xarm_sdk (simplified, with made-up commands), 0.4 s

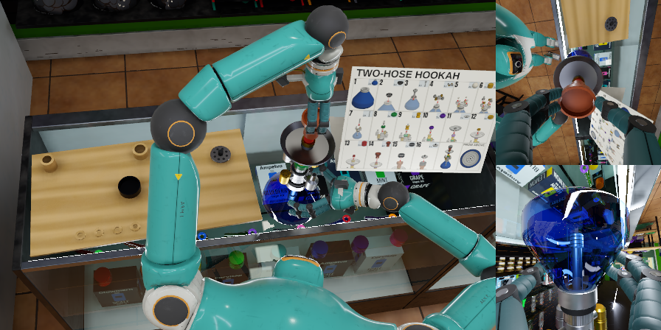R 409 31 84, 9 90 -42, -100 8 -2, 94, tips 0 -56 145, 12 61 147, -12 48 146. L 413 49 379, 1 -9 -100, 97 23 -1, 46, tips 0 32 145, 12 -30 146, -12 -33 146. Base. Camera -257 95 1190, 54 6 -84, 22 -97 7
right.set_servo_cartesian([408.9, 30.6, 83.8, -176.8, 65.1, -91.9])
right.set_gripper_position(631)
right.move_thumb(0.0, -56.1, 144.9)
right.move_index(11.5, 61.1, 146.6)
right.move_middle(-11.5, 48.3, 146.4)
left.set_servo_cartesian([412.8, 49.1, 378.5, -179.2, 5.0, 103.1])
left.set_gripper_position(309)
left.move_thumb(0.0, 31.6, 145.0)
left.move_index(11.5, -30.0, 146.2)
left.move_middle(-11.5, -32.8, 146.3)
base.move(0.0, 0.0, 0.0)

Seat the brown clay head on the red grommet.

right.set_servo_cartesian([407.4, 32.5, 78.1, -178.2, 64.7, -92.9])
right.set_gripper_position(529)
right.move_thumb(0.0, -48.9, 145.6)
right.move_index(11.5, 57.5, 147.3)
right.move_middle(-11.5, 43.7, 146.7)
left.set_servo_cartesian([414.0, 50.8, 371.2, -178.8, 5.3, 103.2])
left.set_gripper_position(210)
left.move_thumb(0.0, 15.7, 141.0)
left.move_index(11.5, -18.8, 143.7)
left.move_middle(-11.5, -18.9, 143.5)
base.move(-0.1, 0.0, 0.0)
